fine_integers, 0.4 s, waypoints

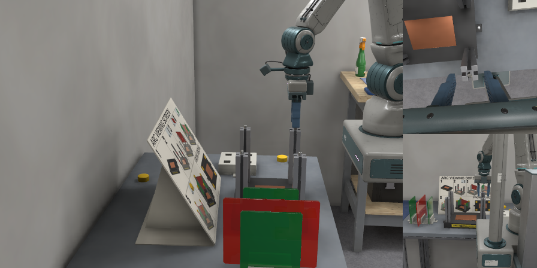R 359 176 222, -1 0 -100, -4 -100 0, 46. Base. Camera 495 1586 619, 9 -95 -30, -100 -9 -2
35866,17550,22203,31383,-606,-94,4578,0,0,0

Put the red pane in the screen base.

35826,17723,23900,31385,-604,-58,4579,5,0,-1
